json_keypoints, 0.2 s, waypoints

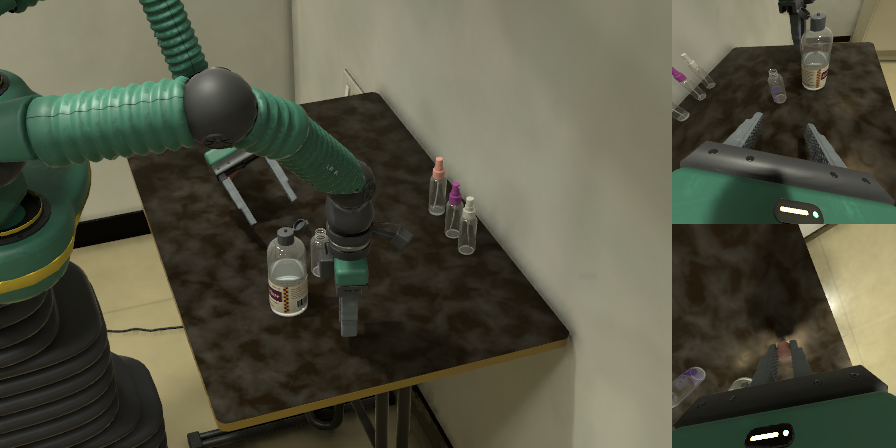R 539 -249 49, -1 1 -100, -30 -95 0, 22. L 522 67 74, 26 -74 -62, -94 -5 -33, 72. Base. Camera 55 -1416 1127, 30 76 -58, 93 -38 -1
{"right": {"points": [540.3, -249.8, 168.6, 544.9, -229.2, 48.6, 532.4, -268.9, 48.6]}, "left": {"points": [491.0, 156.0, 147.9, 478.2, 64.3, 58.7, 565.4, 69.1, 89.1]}, "base": [0.0, 0.0, 0.000]}

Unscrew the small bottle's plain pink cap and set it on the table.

{"right": {"points": [539.4, -247.7, 145.2, 541.9, -238.0, 25.2, 535.9, -257.1, 25.2]}, "left": {"points": [494.9, 173.3, 170.8, 472.6, 109.1, 60.8, 558.3, 86.5, 98.9]}, "base": [0.2, 0.1, 0.000]}
